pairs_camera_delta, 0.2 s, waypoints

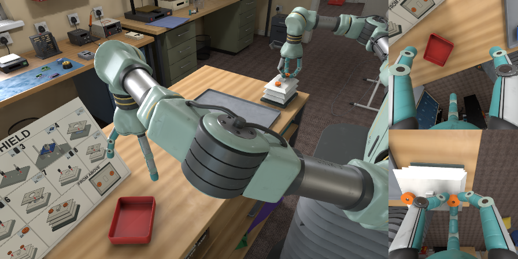R 426 -254 1163, 5 78 63, 92 -28 27, 19, tips 0 -17 147, 16 9 146, -15 10 147. L -128 60 632, 5 78 62, 54 -55 64, 142, tips 0 82 147, 71 -41 147, -71 -41 147. Base. Camera 655, -5 -78 -62

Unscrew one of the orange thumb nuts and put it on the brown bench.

R: position x=+0 y=-1 z=-1 rotation rx=-1.9 ry=-28.4 rz=-22.8 grip=-15 thumb thumb_x=+0 thumb_y=+12 thumb_z=-6 index index_x=-13 index_y=-9 index_z=-7 middle middle_x=+13 middle_y=-11 middle_z=-8 | L: position x=+0 y=+0 z=+0 | base forward=+0 left=+0 turn_left=+0.0
